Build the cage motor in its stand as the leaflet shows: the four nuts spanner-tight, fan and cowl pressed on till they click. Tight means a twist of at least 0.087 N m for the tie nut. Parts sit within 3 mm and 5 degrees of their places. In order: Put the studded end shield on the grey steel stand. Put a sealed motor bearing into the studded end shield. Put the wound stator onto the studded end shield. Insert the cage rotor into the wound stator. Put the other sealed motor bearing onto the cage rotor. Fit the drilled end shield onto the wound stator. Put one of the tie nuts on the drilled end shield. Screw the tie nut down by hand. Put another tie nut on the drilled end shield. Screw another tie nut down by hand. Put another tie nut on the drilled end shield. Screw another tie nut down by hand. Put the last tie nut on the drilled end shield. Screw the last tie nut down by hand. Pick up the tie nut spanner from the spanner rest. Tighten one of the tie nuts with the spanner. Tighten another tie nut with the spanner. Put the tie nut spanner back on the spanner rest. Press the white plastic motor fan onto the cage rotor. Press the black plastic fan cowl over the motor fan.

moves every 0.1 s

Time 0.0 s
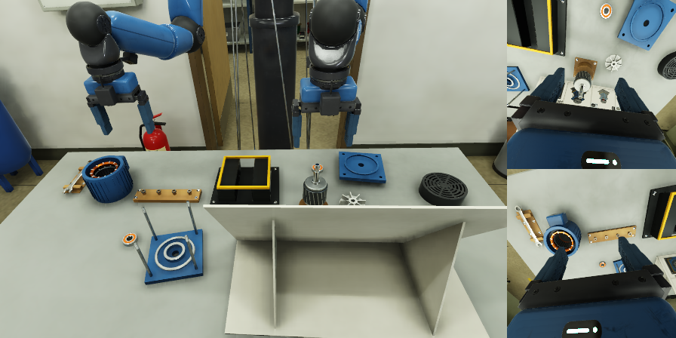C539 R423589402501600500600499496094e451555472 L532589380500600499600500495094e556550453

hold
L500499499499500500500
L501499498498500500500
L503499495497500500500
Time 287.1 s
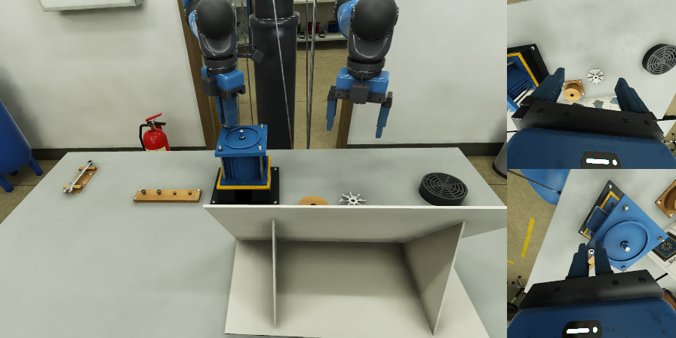C539 R481591408500600500565500424016e462546485 L552592395499600499592500462094e565545473

R498500502500477500500
R498500502500476500500
R498500501500475500500
R498499501500475500500
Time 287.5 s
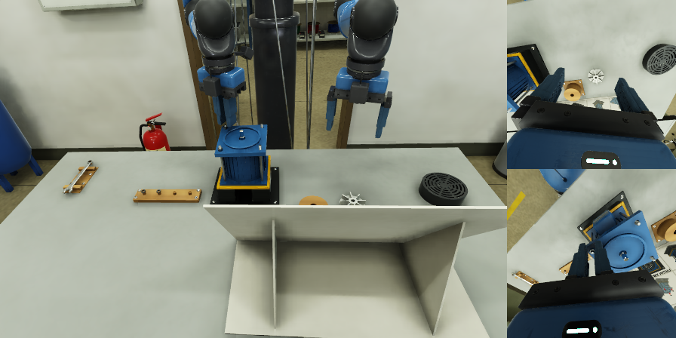C539 R480591409500600500589500455016e461546486 L552592395499600499592500462094e565545473

R498499501500475500500
R499500501500475500500
R499500500500475500500
R498500500500475500500
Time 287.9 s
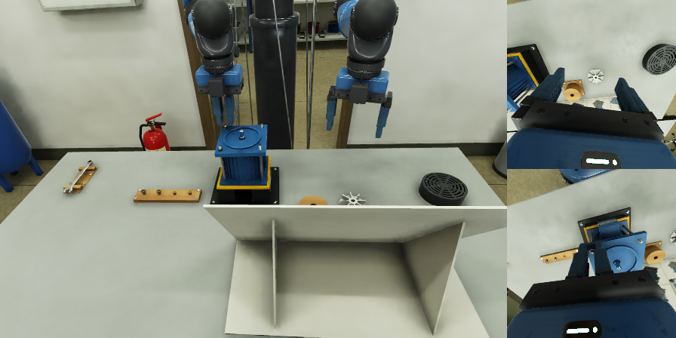C539 R479591409501600500600499492016e461546486 L552592395499600499592500462094e565545473

R498500500500476500500
R498500500500476500500
R498500499500475500500
R498499499500475500500
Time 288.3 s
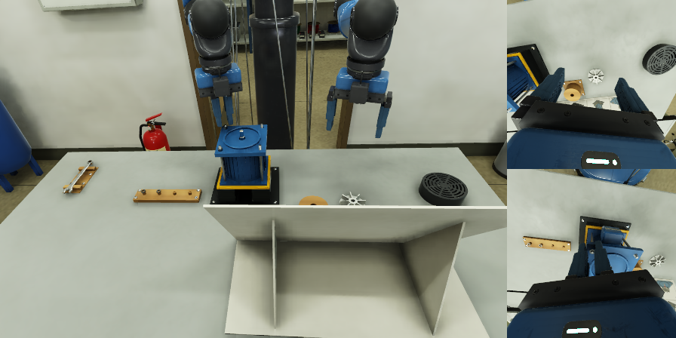C539 R478591409501600500595499530016e461546486 L552592395499600499592500462094e565545473

R499499499500475500500
R499500499500475500500
R498500499500475500500
R498499499500475500500
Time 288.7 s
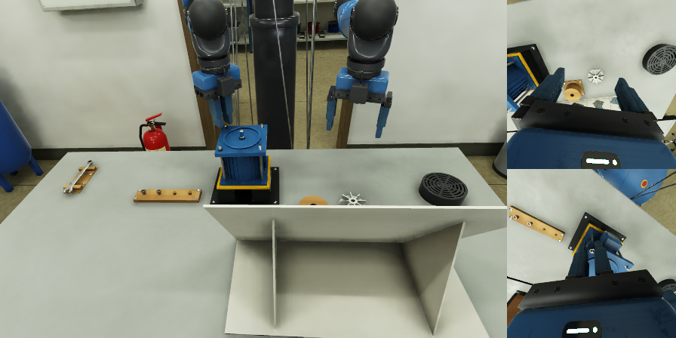C539 R478591409501600500577499564016e461546486 L552592395499600499592500462094e565545473

R499499499500475500500
R499499499500476500500
R499499499500476501500
R499500499500475501500
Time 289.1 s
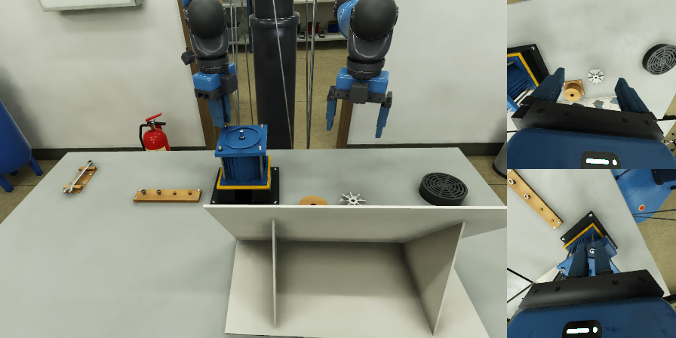C539 R477590408500600501548499588016e461546485 L552592395499600499592500462094e565545473

R499500499500475500500
R500500499500475500500
R501500498500475500500
R500500498500475500500
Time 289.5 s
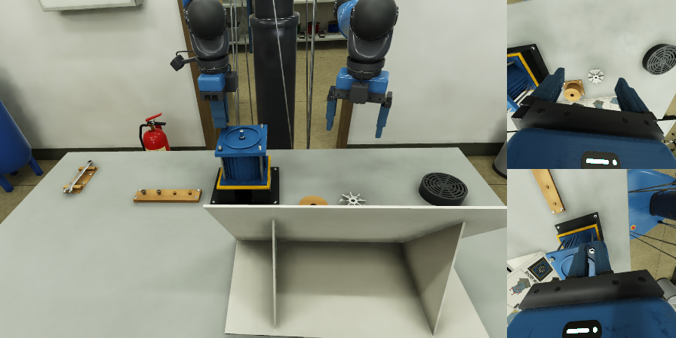C539 R477591407500600501511499599016e461546484 L552592395499600499592500462094e565545473

R499500498500475500500
R500500498500475500500
R500499498500475500500
R500499498500476500500
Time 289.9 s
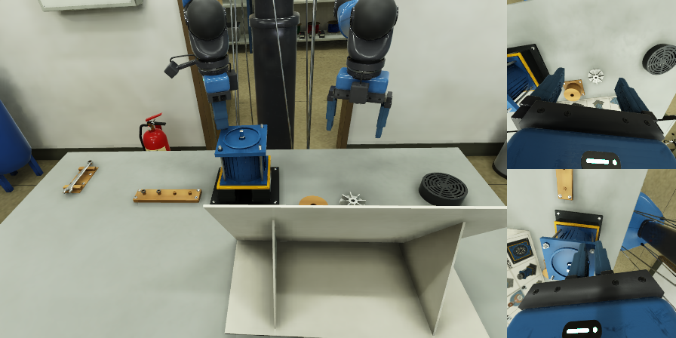C539 R477591406500600501472499596016e461546483 L552592395499600499592500462094e565545473

R500500498500477500500
R501500499500480500500
R501500500500486500500
R500502500500492500500
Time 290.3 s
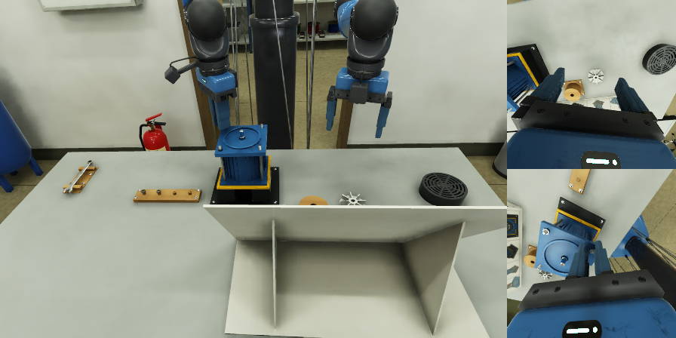C539 R477591406499600501445499584016e462546483 L552592395499600499592500462094e565545473

R499505500500496500500
R499505500
R500504500
R500503501
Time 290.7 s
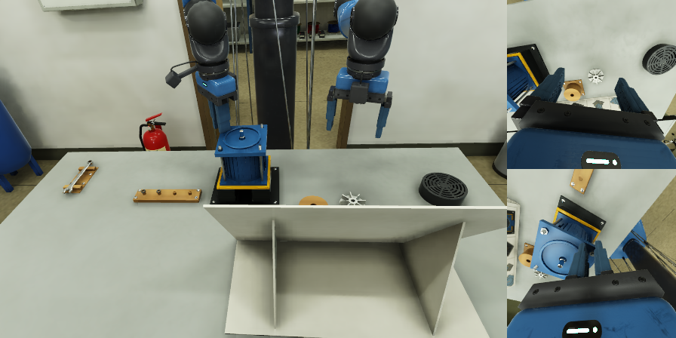C539 R477593406499600501442499582016e462546483 L552592395499600499592500462094e565545473

R500501501
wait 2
R500500500500500500497
R500500500500500500496
hold
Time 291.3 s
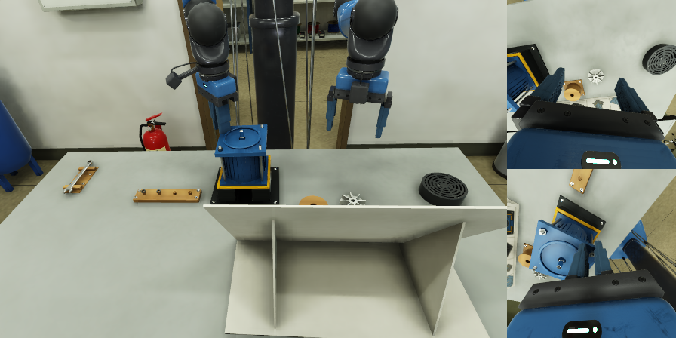C539 R477593406499600501442499582016e461546483 L552592395499600499592500462094e565545473

hold
R500499500500500500497
hold
hold
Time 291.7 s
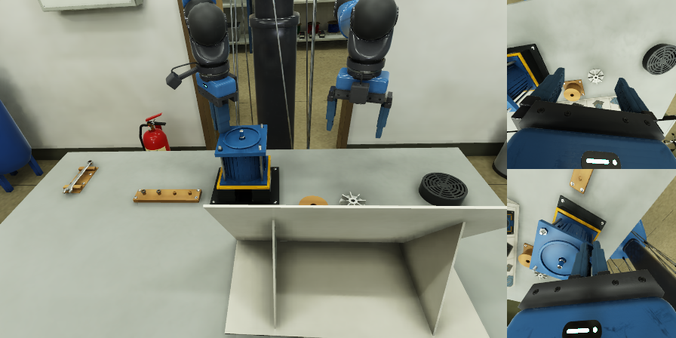C539 R477593406499600501442499582010e462546483 L552592395499600499592500462094e565545473

hold
hold
R500499500500500500496
R500499500500500500497
hold
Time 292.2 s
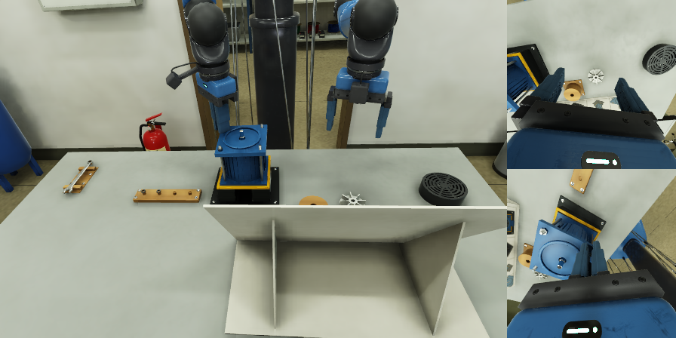C539 R477593406499600501442499582009e462546483 L552592395499600499592500462094e565545473

hold
hold
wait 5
R499499501500505500500
R499499501500511500500
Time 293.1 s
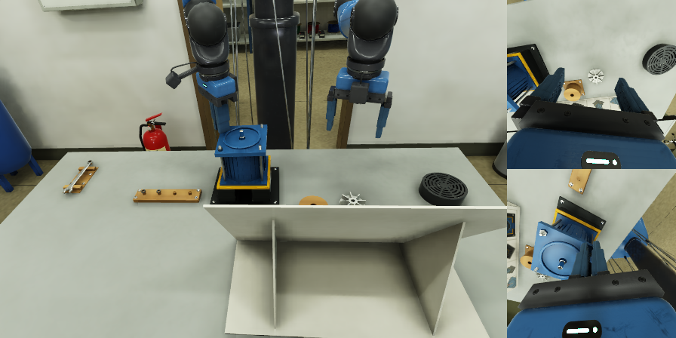C539 R477593406500600501447499585009e461546483 L552592395499600499592500462094e565545473

R499499502500517500500
R499499502500522500500
R499499502500523500500
R499499502500524500500
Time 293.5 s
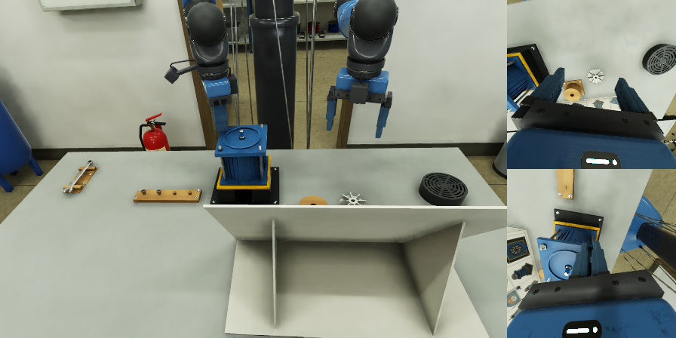C539 R477593407500600501477499597009e461546484 L552592395499600499592500462094e565545473

R499499502500524500500
R499499502500524500500
R500499502500524500500
R500499502500523500500
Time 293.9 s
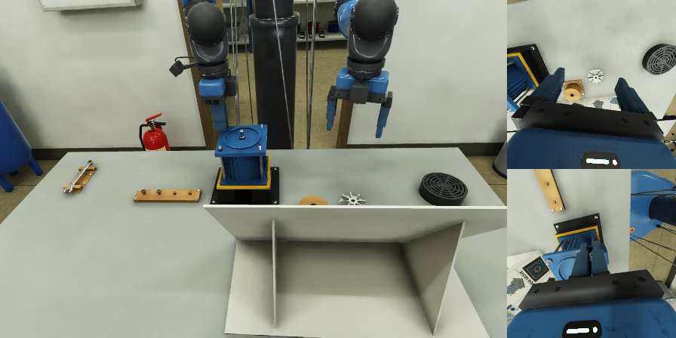C539 R477593408500600501514499599009e461546485 L552592395499600499592500462094e565545473

R500499502500523500500
R500499502500524500500
R500499502500524500500
R501499502500524500500
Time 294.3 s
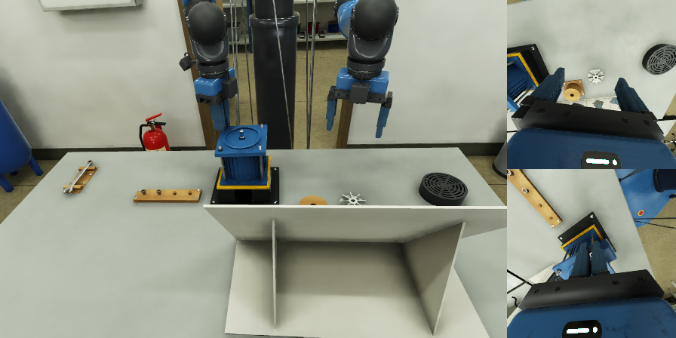C539 R477593408500600501549499587009e461546486 L552592395499600499592500462094e565545473

R501499501500524500500
R501499501500524500500
R501499501500524500500
R501499500500524500500
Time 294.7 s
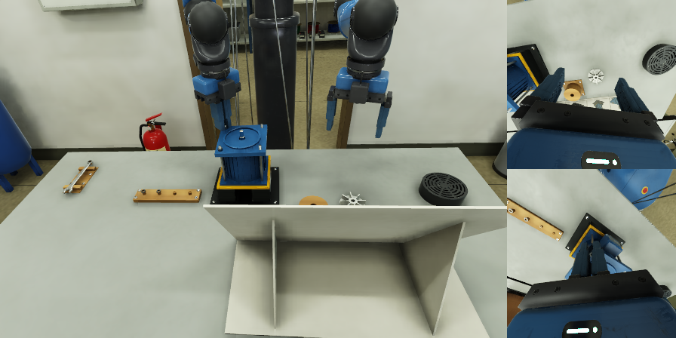C539 R477593409501600501577499563009e461546486 L552592395499600499592500462094e565545473

R501499500500524500500
R501499500500524500500
R501499500500523500500
R501499500500523500500
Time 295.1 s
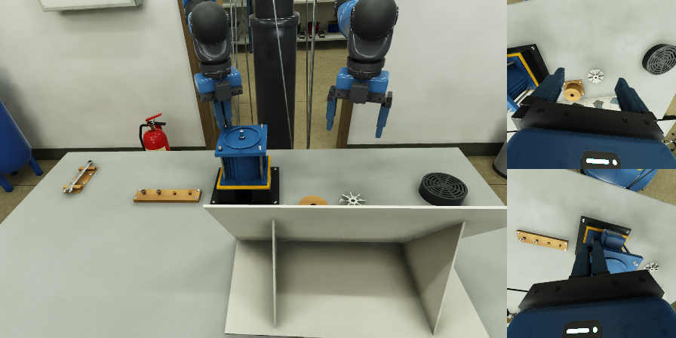C539 R478593409501600501595499532009e461546486 L552592395499600499592500462094e565545473

R501499500500524500500
R501499499499524500500
R501499499499524500500
R501499499500524500500
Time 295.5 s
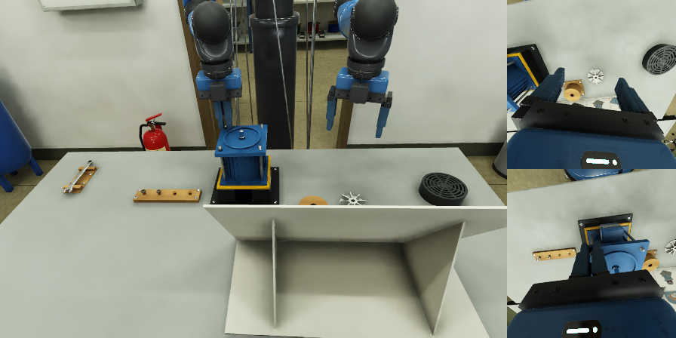C539 R479593410501600500600499495009e461546487 L552592395499600499592500462094e565545473

R501499499500524500500
R501499499500524500500
R501499499500524501500
R501500499500524501500
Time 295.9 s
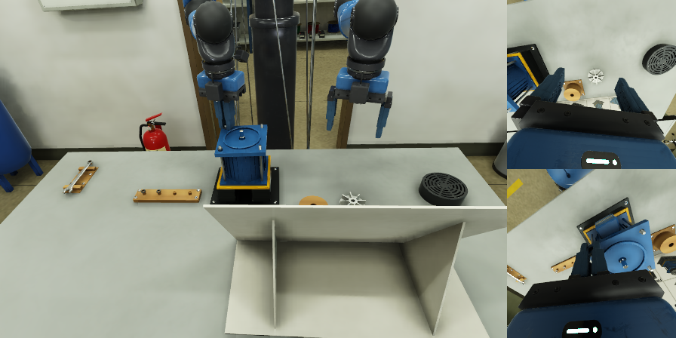C539 R480593409501600500593499464009e461546486 L552592395499600499592500462094e565545473

R501500499500524500500
R500499498500524500500
R500500498500524500500
R500500499499523501500
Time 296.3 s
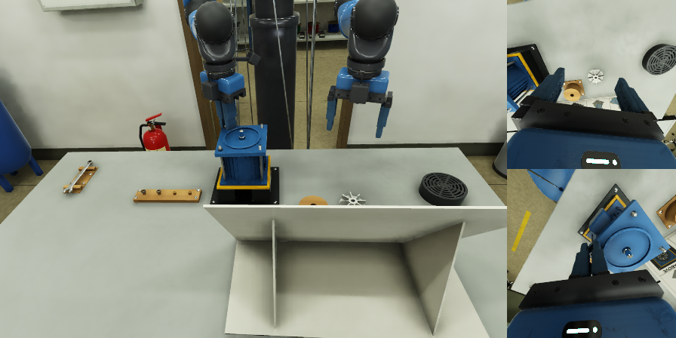C539 R481593409501600500574499432009e461546485 L552592395499600499592500462094e565545473

R500500499499519501500
R500500499500513500500
R499500499500507500500
R499500500
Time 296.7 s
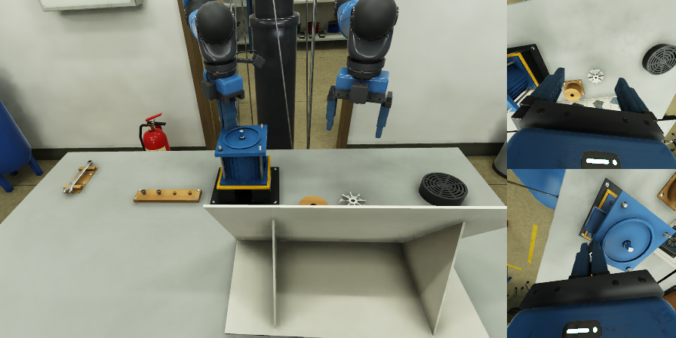C539 R481593408501600500557499418009e462546485 L552592395499600499592500462094e565545473

hold
hold
R499500500500500500506
hold
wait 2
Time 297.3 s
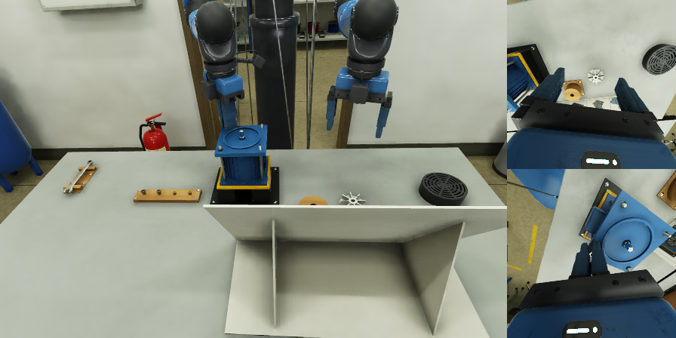C539 R481593408501600499557499418015e462546485 L552592395499600499592500462094e565545473

hold
hold
R500499500
R499497500
R499495500500498500500
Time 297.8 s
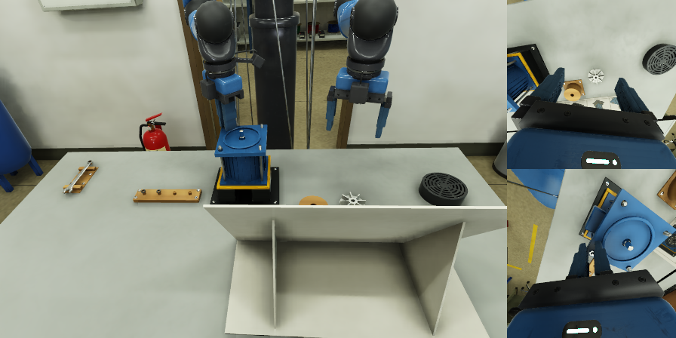C539 R481593408501600499557499418015e461546485 L552592395499600499592500462094e565545473

R500494500500497500500
R501495500500494500500
R500497500500490500500
R499499501500485500500
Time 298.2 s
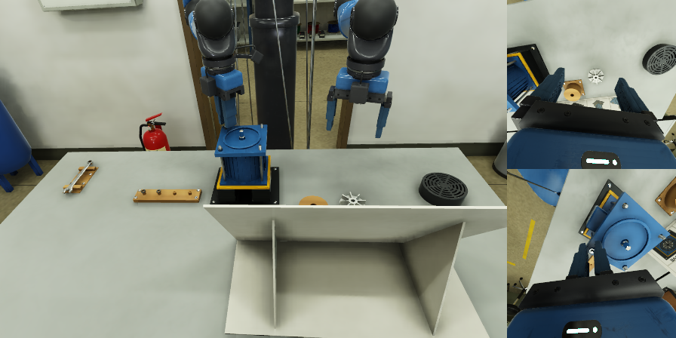C539 R481591408501600499563499423015e462546485 L552592395499600499592500462094e565545473

R499500501500480500500
R499500502500477500500
R498500502500475500500
R498500502500475500500
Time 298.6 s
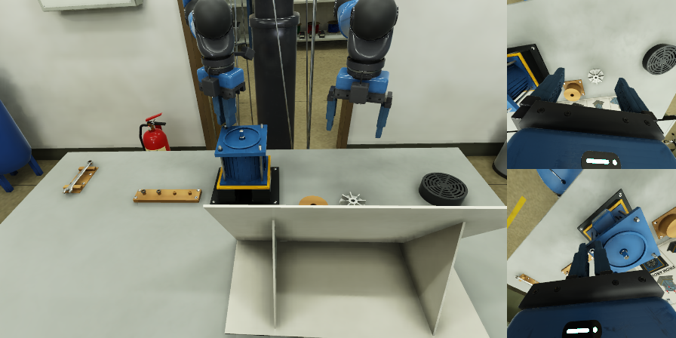C539 R480591409501600500587499451015e461546485 L552592395499600499592500462094e565545473

R499499501500475500500
R499499500500475500500
R498500500500475500500
R498500500500475500500
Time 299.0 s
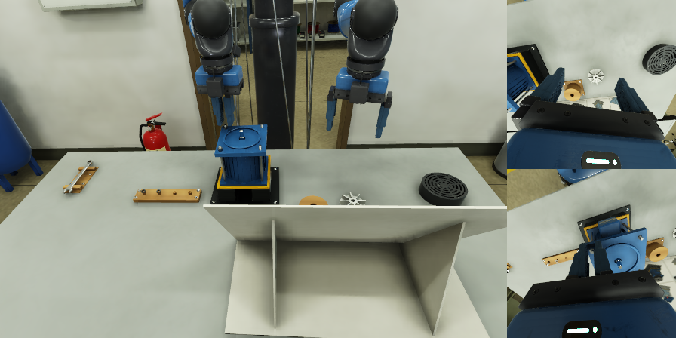C539 R479591409501600500599499487015e461546486 L552592395499600499592500462094e565545473

R498500501500475500500
R498499500500476500500
R498499500500475500500
R498500500500475500500
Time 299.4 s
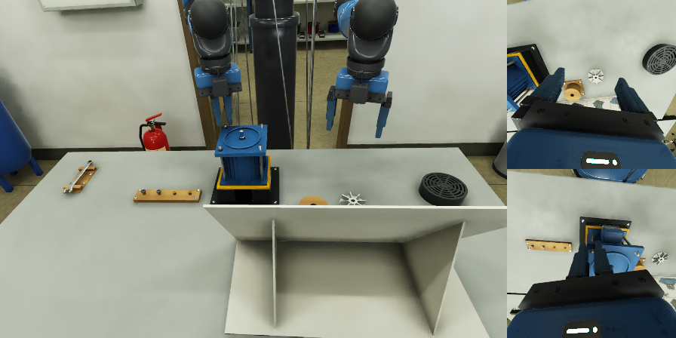C539 R478591409501600500598499520015e461546486 L552592395499600499592500462094e565545473

R499500500500475500500
R499500499500475500500
R499499499500475500500
R499499499500475500500
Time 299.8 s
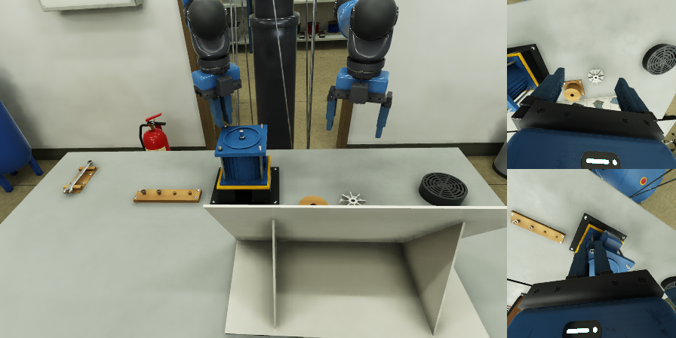C539 R478591409501600501580499560015e461546486 L552592395499600499592500462094e565545473

R499500499499475500500
R498500499500476500500
R498500499500476501500
R499500498500475500500
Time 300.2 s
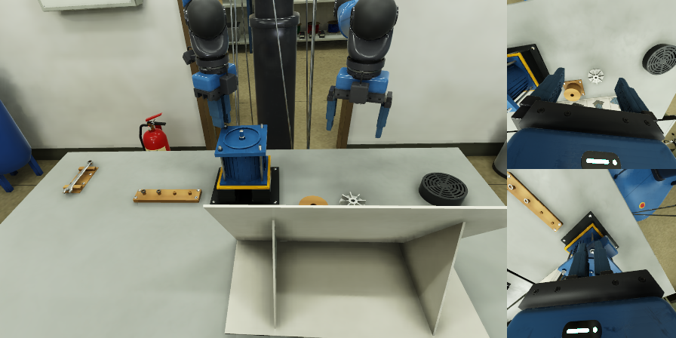C539 R477591408501600501556499583015e461546485 L552592395499600499592500462094e565545473

R500500499500475500500
R500499498500475500500
R500500499500475500500
R500500499500475500500
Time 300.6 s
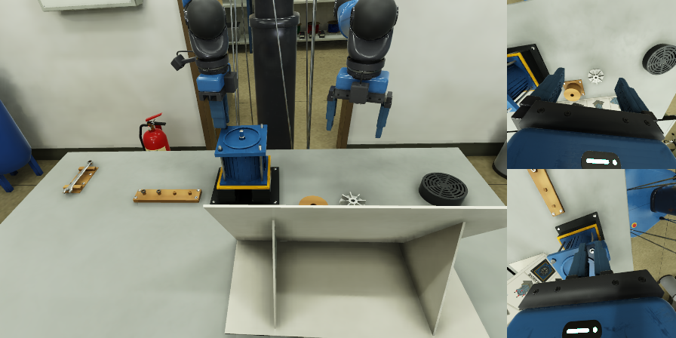C539 R477591408500600501520499598015e461546484 L552592395499600499592500462094e565545473

R499500499500475500500
R499500498500475500500
R500500498500475500500
R500500498499476500500
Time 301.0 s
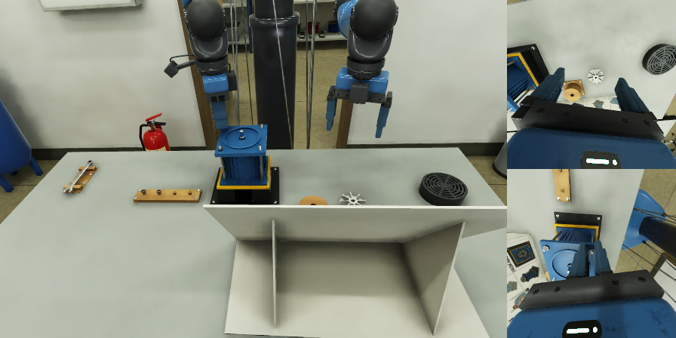C539 R477591407500600501477499597015e461546484 L552592395499600499592500462094e565545473

R501499499499476500500
R501499499500478500500
R501500499500483500500
R500502499500489500500
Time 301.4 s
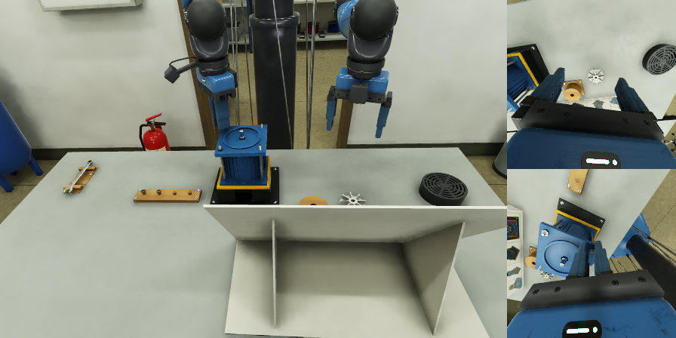C539 R477591406500600501449499586015e461546483 L552592395499600499592500462094e565545473

R500503499500494500500
R500504499
R500505500
R500504501500500500500
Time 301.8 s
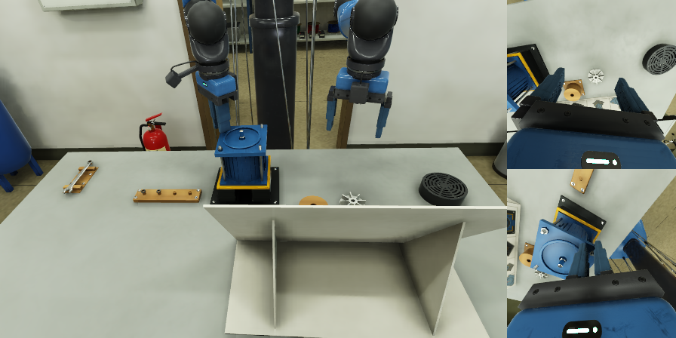C539 R477593406500600501442499582015e461546483 L552592395499600499592500462094e565545473

hold
R500500500
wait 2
R500500500500500500497
R500500500500500500496
hold
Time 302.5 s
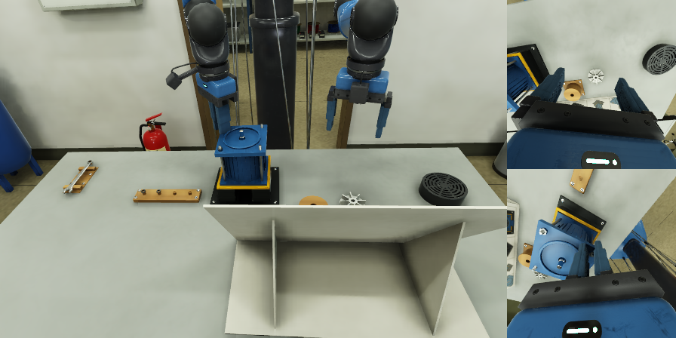C539 R477593406500600501442499582015e461546483 L552592395499600499592500462094e565545473

hold
R500499500500500500497
hold
hold
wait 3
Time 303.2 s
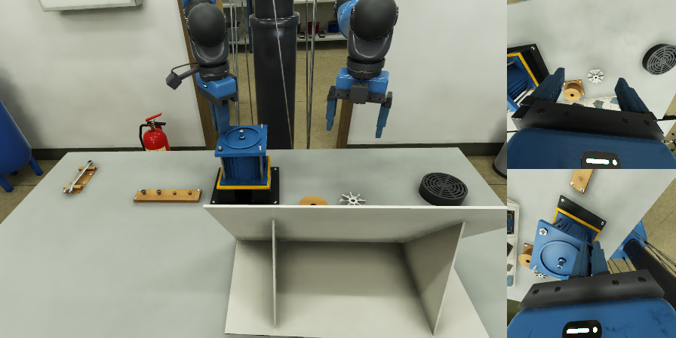C539 R477593406500600501442499582009e461546483 L552592395499600499592500462094e565545473

R500499501500505500500
R500499501500511500500
R499499502500517500500
R499499502500522500500
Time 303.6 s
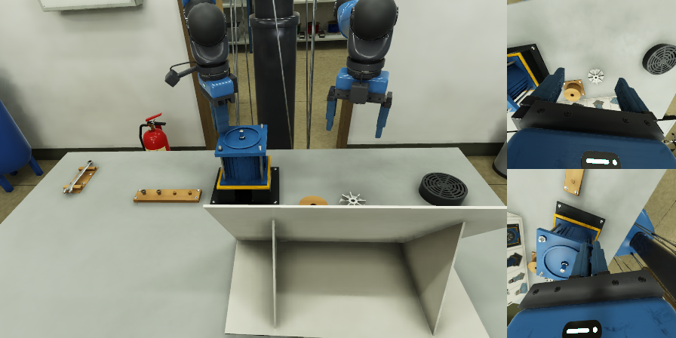C539 R477593406500600501460499592009e461546484 L552592395499600499592500462094e565545473

R499499502500524500500
R499499502500524500500
R500499502500523500500
R500499502500524500500
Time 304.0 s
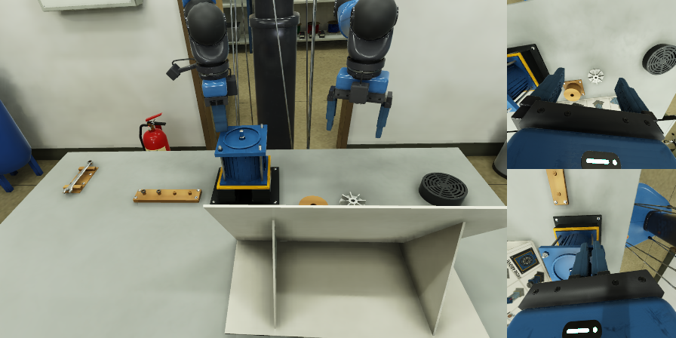C539 R477593407500600501496499600009e461546485 L552592395499600499592500462094e565545473

R500499502500524500500
R500500502500523500500
R500500502500524500500
R500499502500524500500
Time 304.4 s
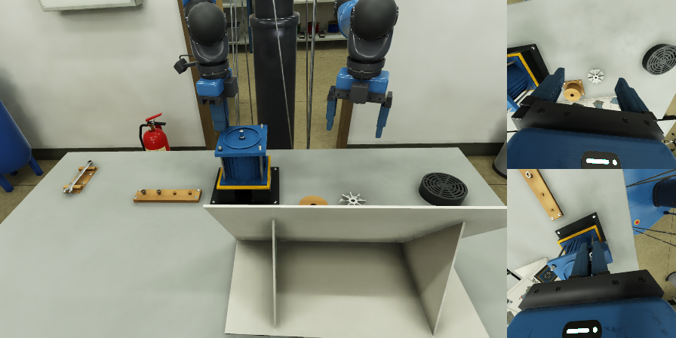C539 R477593408500600501532499595009e461546485 L552592395499600499592500462094e565545473

R501499502500524500500
R501499501500524500500
R501499501500524500500
R501499501500524500500
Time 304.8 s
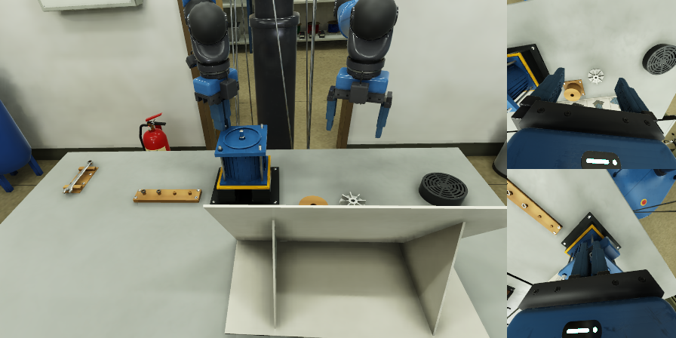C539 R477593409500600501564499577009e461546486 L552592395499600499592500462094e565545473

R501499501500524500500
R501499500500524500500
R501499500500524500500
R502499500499524500500
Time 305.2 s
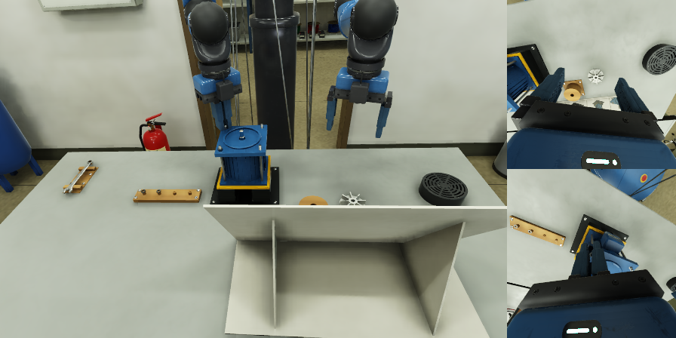C539 R478593409501600501588499548009e461546486 L552592395499600499592500462094e565545473

R502499500499524500500
R502499500500524500500
R502498500500524500500
R502498499500524500500
